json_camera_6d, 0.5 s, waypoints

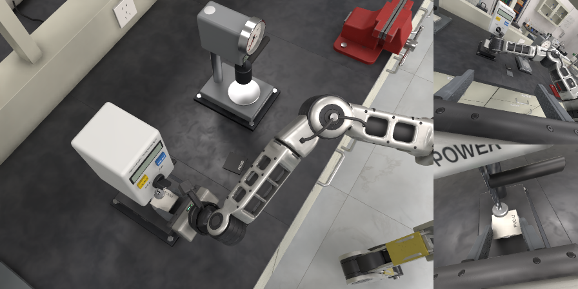R -112 137 941, -63 -12 77, 56 -76 34, 49. L 264 305 587, -60 -50 62, 65 -76 1, 110. Camera 953, -8 -45 -89
{"right": {"position": [-0.112, 0.137, 0.941], "rotation": [-0.542, -0.639, -0.545, 0.557, -0.759, 0.337], "gripper": 0.049}, "left": {"position": [0.264, 0.305, 0.587], "rotation": [-0.471, -0.407, -0.783, 0.647, -0.763, 0.007], "gripper": 0.110}}

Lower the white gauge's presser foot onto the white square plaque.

{"right": {"position": [-0.110, 0.138, 0.942], "rotation": [-0.538, -0.638, -0.551, 0.552, -0.761, 0.341], "gripper": 0.070}, "left": {"position": [0.264, 0.305, 0.587], "rotation": [-0.471, -0.407, -0.783, 0.647, -0.762, 0.007], "gripper": 0.110}}
